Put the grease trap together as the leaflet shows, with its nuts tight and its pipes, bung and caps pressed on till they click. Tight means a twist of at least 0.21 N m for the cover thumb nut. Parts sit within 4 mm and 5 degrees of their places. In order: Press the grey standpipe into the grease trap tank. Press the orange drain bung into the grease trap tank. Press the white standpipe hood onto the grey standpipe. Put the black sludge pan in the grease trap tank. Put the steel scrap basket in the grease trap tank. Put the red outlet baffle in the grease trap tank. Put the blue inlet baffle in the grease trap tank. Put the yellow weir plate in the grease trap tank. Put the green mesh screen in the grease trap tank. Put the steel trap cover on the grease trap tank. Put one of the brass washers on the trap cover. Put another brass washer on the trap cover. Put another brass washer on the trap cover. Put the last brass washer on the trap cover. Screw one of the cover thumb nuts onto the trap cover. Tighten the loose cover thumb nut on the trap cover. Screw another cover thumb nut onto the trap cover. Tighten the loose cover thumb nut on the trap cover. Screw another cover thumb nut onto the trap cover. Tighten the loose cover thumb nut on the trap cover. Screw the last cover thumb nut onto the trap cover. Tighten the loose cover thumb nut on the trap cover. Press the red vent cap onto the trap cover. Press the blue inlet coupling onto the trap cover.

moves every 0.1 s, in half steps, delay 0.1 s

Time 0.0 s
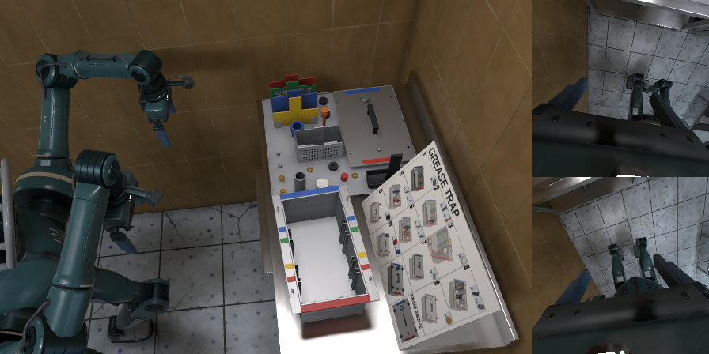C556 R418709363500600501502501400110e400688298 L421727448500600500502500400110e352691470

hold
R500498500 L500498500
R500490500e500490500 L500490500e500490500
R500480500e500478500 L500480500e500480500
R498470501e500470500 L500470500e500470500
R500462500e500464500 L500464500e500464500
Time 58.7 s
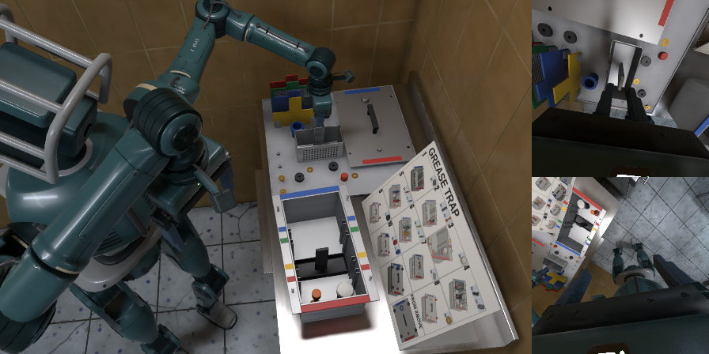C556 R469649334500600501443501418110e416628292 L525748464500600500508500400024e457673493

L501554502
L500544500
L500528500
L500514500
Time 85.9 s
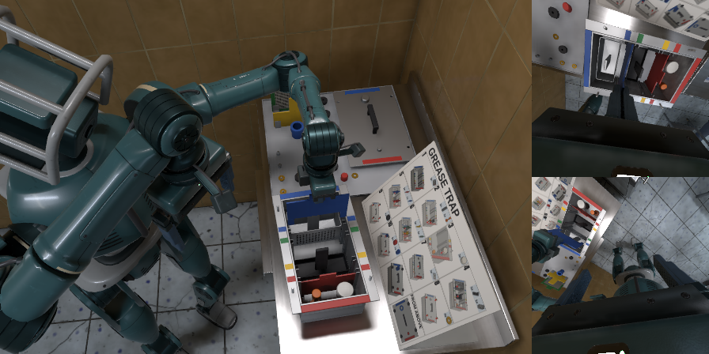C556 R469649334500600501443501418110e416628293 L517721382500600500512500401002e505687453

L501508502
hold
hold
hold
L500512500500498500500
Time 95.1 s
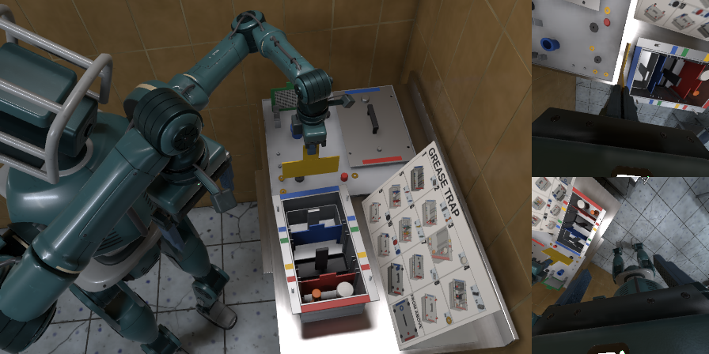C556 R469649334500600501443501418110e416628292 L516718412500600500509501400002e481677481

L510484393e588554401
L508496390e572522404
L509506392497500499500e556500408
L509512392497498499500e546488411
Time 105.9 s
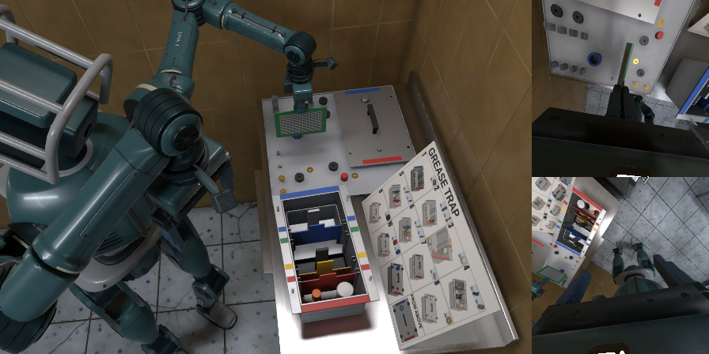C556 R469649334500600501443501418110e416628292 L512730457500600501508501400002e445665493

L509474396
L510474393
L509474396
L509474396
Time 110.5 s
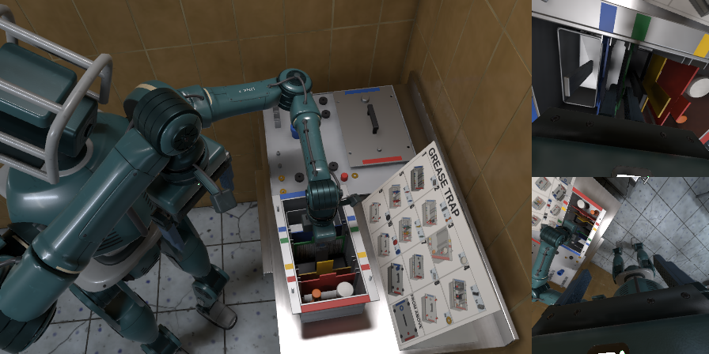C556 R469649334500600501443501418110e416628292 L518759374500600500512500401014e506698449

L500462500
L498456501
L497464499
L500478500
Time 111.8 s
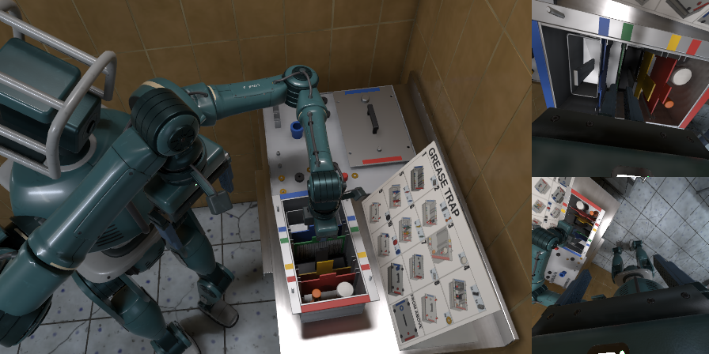C556 R468649334500600501438501421110e414628295 L520748372500600500507500400014e510694448

B494529457
B494526460
B495520469
B497512482
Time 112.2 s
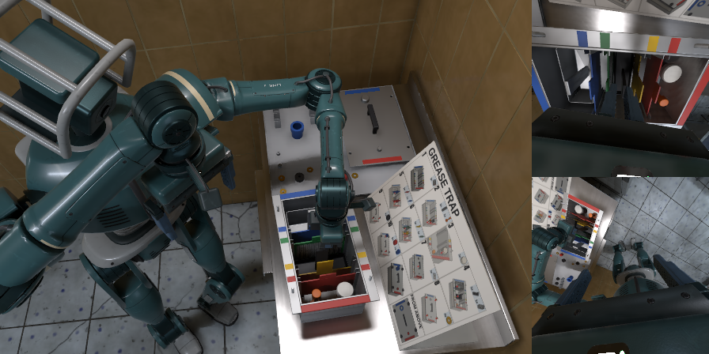C556 R467649337500600501429501429110e408628304 L523748367500600500495500400014e523694444

hold
hold
hold
hold
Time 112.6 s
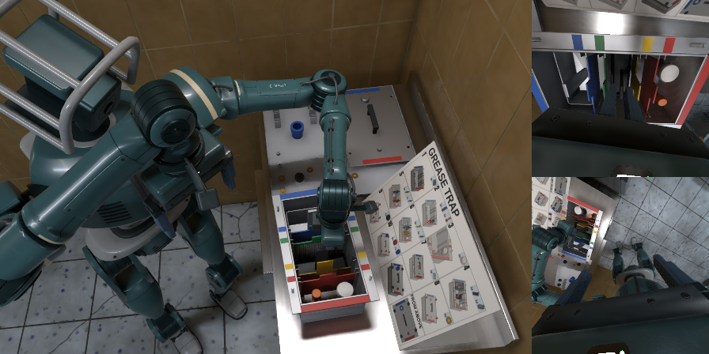C556 R467649337500600501428501431110e407628307 L523748366500600500493500400014e526694443

hold
hold
hold
L505494513500504500522
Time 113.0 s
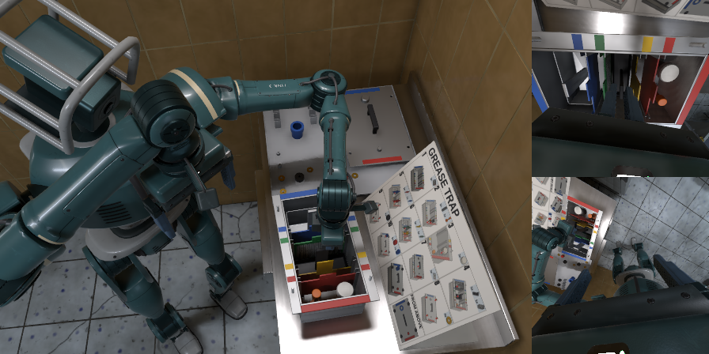C556 R467649337500600501428501431110e407628307 L523748366500600500493500400014e526694443

L511488530500510500500
L519480553500518500500
L528472576500526500500
L533472591500532500500
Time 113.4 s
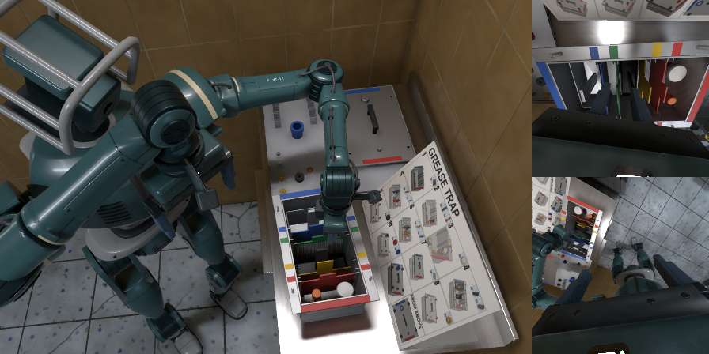C556 R467649337500600501428501431110e407628307 L527745375500600500483500402036e525692449

L536478596500534500500
L538488600500534500500
L537496602501534502500
L536500601501534502500
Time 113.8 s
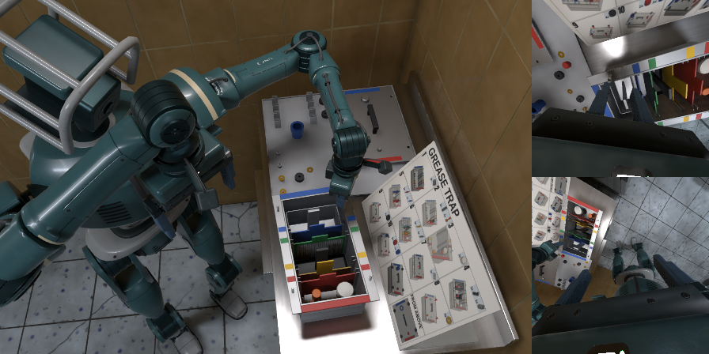C556 R467649337500600501428501431110e407628307 L535741397500600499458499409036e516685468

L539504601500534500500
L538512600502534499500
L537516598502534499500
L537524598500534500500e459478534
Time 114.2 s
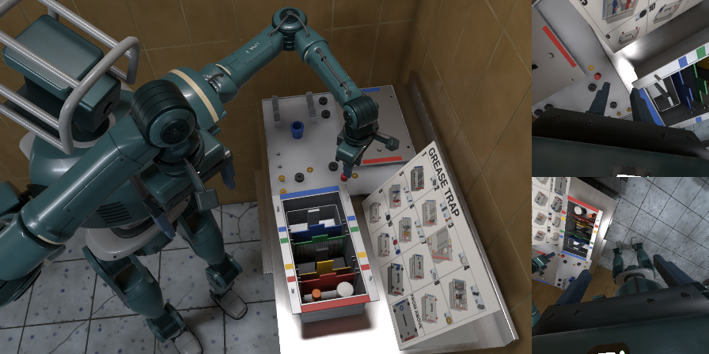C556 R467649337500600501428501431110e407628307 L543743419500600500437500423036e505678482

L537528598500534500500e465484527
L536528596500534500500e471488522
L535528594501534497500e475490517
L538528595501534497500
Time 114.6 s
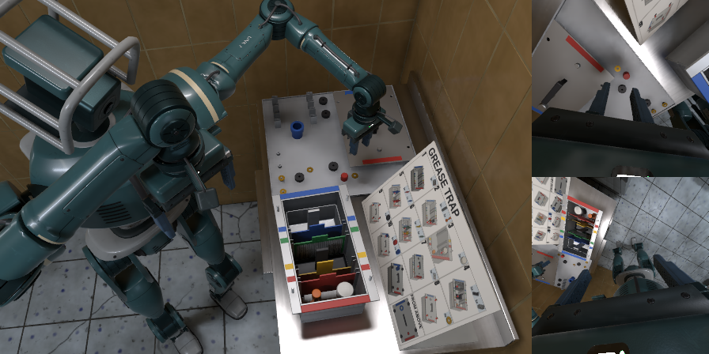C556 R467649337500600501428501431110e407628307 L551748440500600499419499441036e497674488

L536530596500534500500
L536530596500534500500
L537530598502534499500
L537528598502534499500
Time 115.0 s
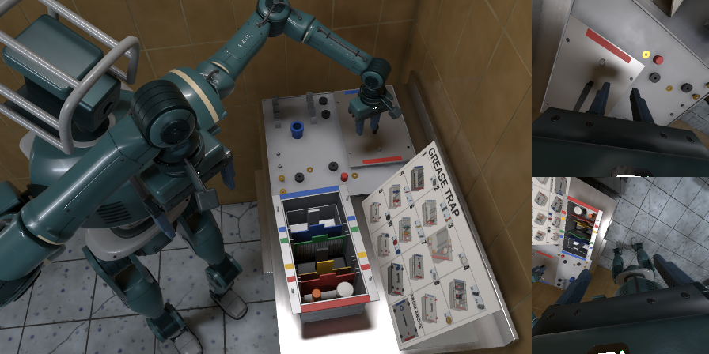C556 R467649337500600501428501431110e407628307 L560755461499600499407499464036e495673490

L538528595501532497500
L532526585501530497500
L527522569500526500500
L518514547500518500500
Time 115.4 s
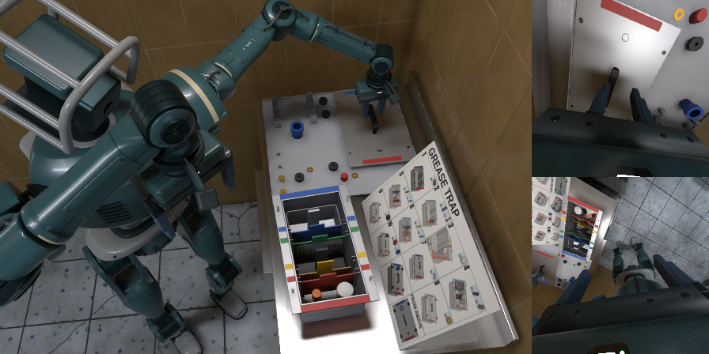C556 R467649337500600501428501431110e407628307 L567761481500600500401500486036e497675488

L512508528502510499500
L507504514502504499500
L502502508500502500500
hold
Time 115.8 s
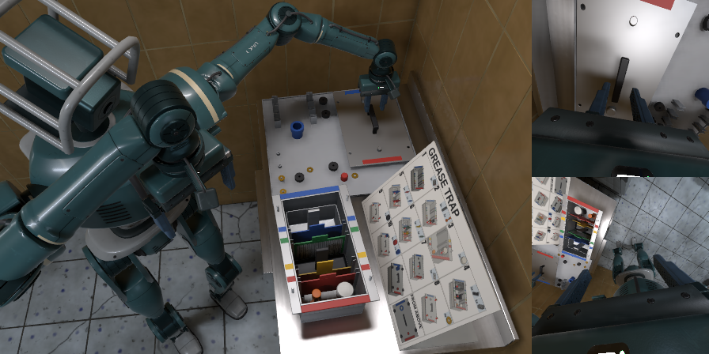C556 R467649337500600501428501431110e407628307 L569763487500600500400500493036e500677486

L500500500
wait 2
L502512499502502499500
L503526501
L503540501
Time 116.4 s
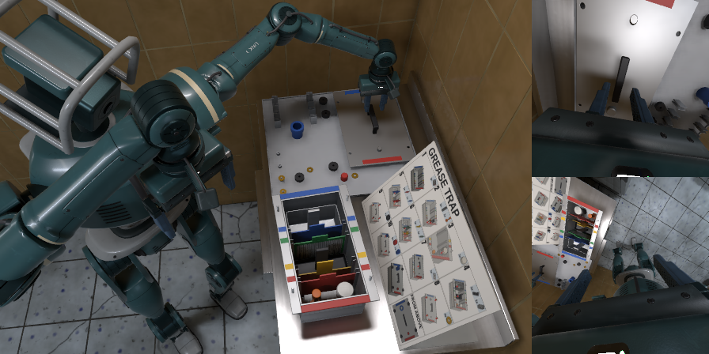C556 R467649337500600501428501431110e407628307 L569764487500600500400500494036e501677486

L503548501502500499500
L500540500
L500524500
L500512500
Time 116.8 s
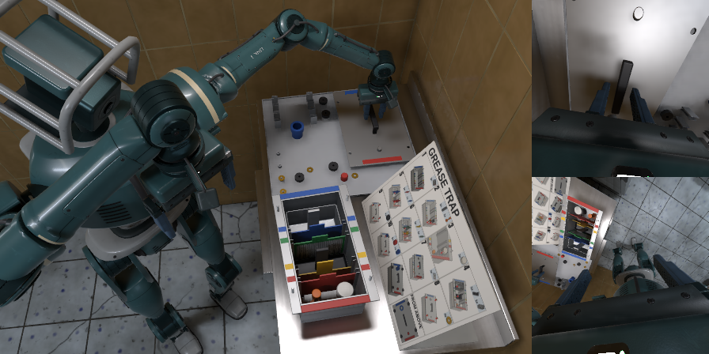C556 R467649337500600501428501431110e407628307 L570773487500600501400500494036e504680483

L500506500
hold
hold
L500500500500500500464
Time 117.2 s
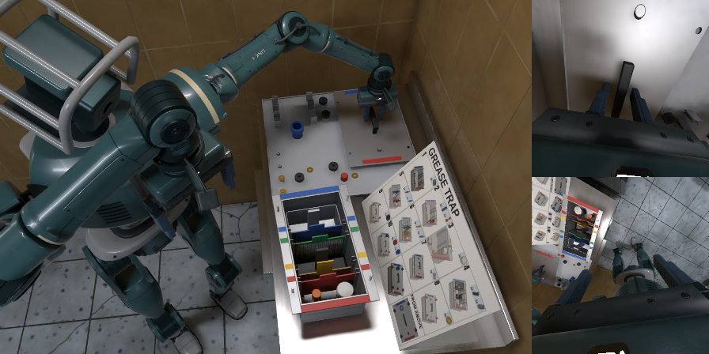C556 R467649337500600501428501431110e407628307 L570775487500600501400500494036e505681482

hold
hold
hold
L500500500
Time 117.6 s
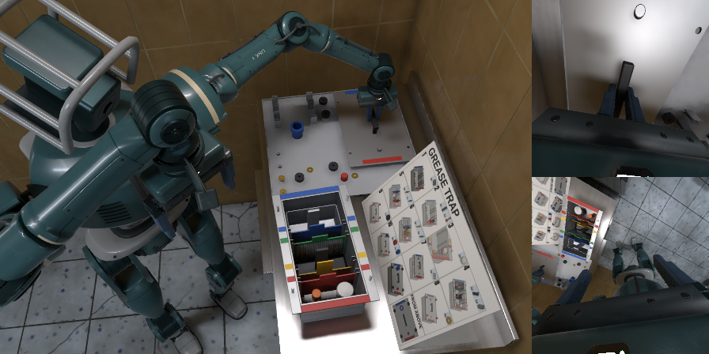C556 R467649337500600501428501431110e407628307 L570775487500600501400500494016e505681482

hold
L500498500
L500486500
L496468497
L485440483
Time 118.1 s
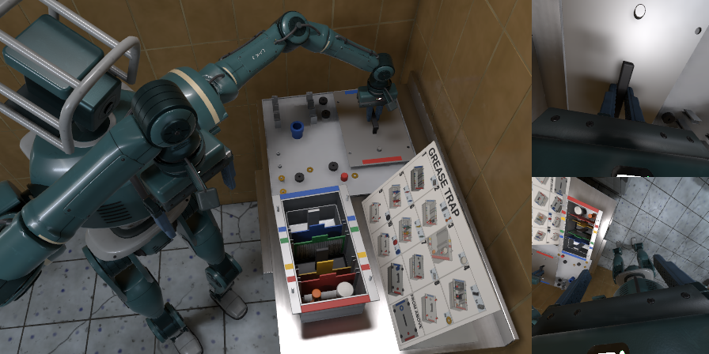C556 R467649337500600501428501431110e407628307 L570774487500600501400500494016e505680482

L470416468
L459410456e442468541
L453414448
L452418442
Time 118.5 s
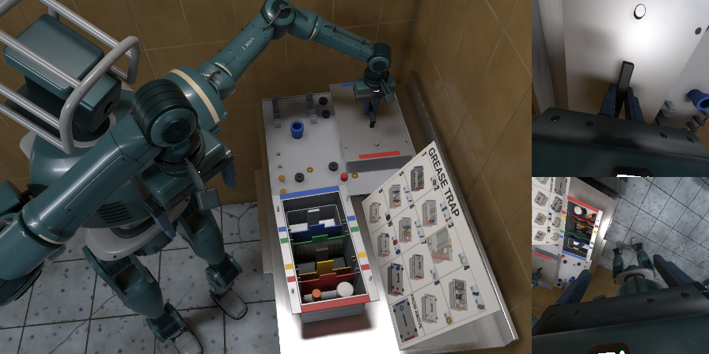C556 R467649337500600501428501431110e407628307 L564759481500600502400501494016e495674490

L453416439498498501500
L453418439
L454422436
L452436428
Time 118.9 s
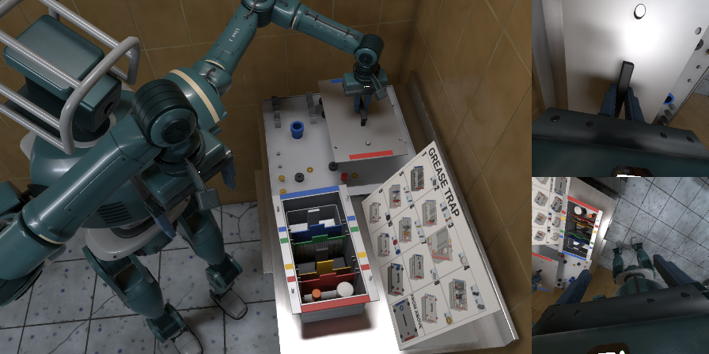C556 R467649337500600501428501431110e407628307 L555744470501600502400501493016e485667495

L447456419498500501500e488494504
L445476411e500502500
L447490406498498501500e512506496
L450496402e523512493
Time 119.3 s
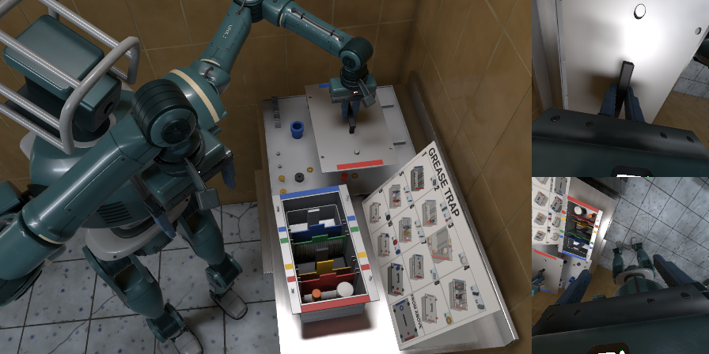C556 R467649337500600501428501431110e407628307 L543732452501600502400501492016e482666496

L453498400
L455498395
L459498398498500501500
L462498396
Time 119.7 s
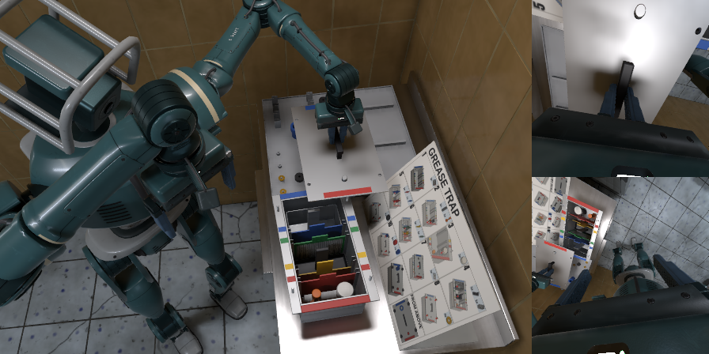C556 R467649337500600501428501431110e407628307 L532733431501600501400501491016e490669492

L467498396498500501500
L471498396
L475498394498500501500
L477498395
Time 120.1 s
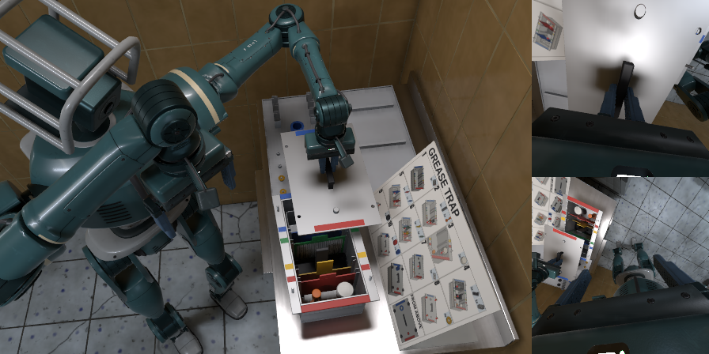C556 R467649337500600501428501431110e407628307 L525733408501600501401501490016e506677481

L481498393500500500500
L485496393e559546391
L488496394497498499500e545534391
L490498406e531528407
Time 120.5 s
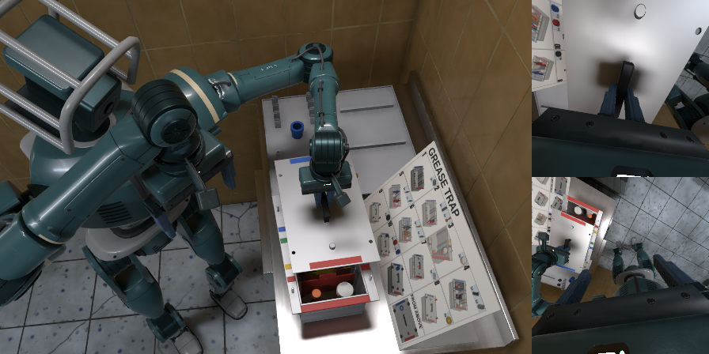C556 R467649337500600501428501431110e407628307 L521734384500600501401501489016e521690459

L493502425e520520425
L496508457e509512457
L499512485e502506486
L499510498e499506498
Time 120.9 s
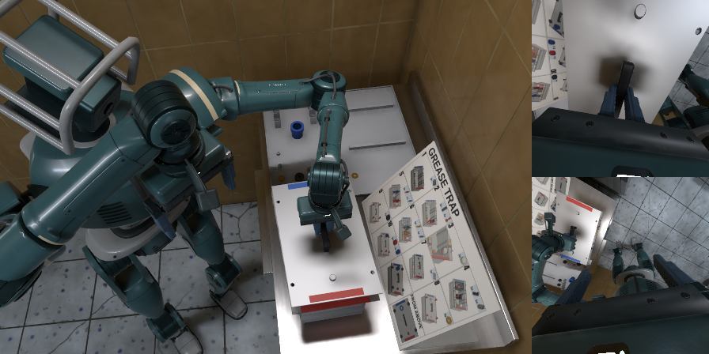C556 R467649337500600501428501431110e407628307 L519735368501600500401501488016e526695442

L501504502
hold
hold
L498494501
